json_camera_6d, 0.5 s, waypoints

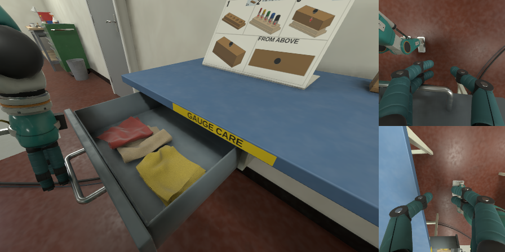R 399 190 -186, 0 81 59, -72 41 -56, 36, tips 0 -27 146, 12 26 146, -12 26 147. L -289 104 317, -10 90 42, -71 -37 61, 32, tips 0 25 146, 12 -24 146, -12 -24 146. Base. Head 46 36. Camera 1031, 0 -81 -58
{"right": {"position": [0.399, 0.190, -0.186], "rotation": [0.695, 0.422, -0.583, -0.719, 0.410, -0.561], "gripper": 0.036, "thumb": [0.000, -0.027, 0.146], "index": [0.012, 0.026, 0.146], "middle": [-0.012, 0.026, 0.147]}, "left": {"position": [-0.289, 0.104, 0.317], "rotation": [-0.701, 0.236, -0.673, -0.706, -0.367, 0.606], "gripper": 0.032, "thumb": [0.000, 0.025, 0.146], "index": [0.012, -0.024, 0.146], "middle": [-0.012, -0.024, 0.146]}, "base": [0.000, 0.000, 0.000], "head": [0.800, 0.620]}

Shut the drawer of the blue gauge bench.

{"right": {"position": [0.399, 0.190, -0.186], "rotation": [0.695, 0.422, -0.583, -0.719, 0.410, -0.560], "gripper": 0.036, "thumb": [0.000, -0.027, 0.146], "index": [0.012, 0.026, 0.146], "middle": [-0.012, 0.027, 0.147]}, "left": {"position": [-0.261, 0.091, 0.337], "rotation": [-0.707, 0.289, -0.646, -0.701, -0.404, 0.587], "gripper": 0.032, "thumb": [0.000, 0.026, 0.145], "index": [0.012, -0.025, 0.146], "middle": [-0.012, -0.024, 0.146]}, "base": [0.000, 0.000, 0.000], "head": [0.798, 0.620]}
